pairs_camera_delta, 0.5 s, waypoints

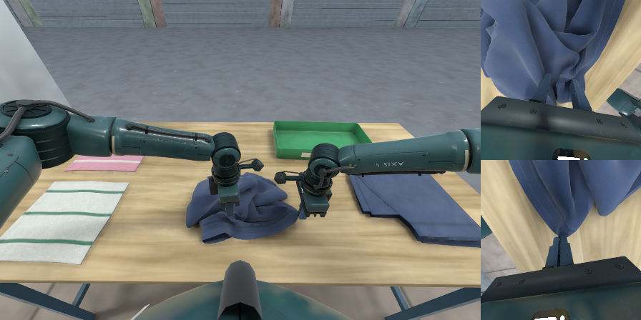R 180 157 555, -1 74 67, 0 -67 74, 2. L -34 132 554, 0 74 68, 16 67 -73, 38. Base. Head 0 42. Camera 1342, 0 -74 -67

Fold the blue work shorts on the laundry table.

R: position x=+0 y=+1 z=-1 grip=+1 | L: position x=-45 y=-23 z=-41 rotation rx=+0.1 ry=+4.3 rz=+3.9 grip=+3 | base forward=+0 left=+0 turn_left=+0.0
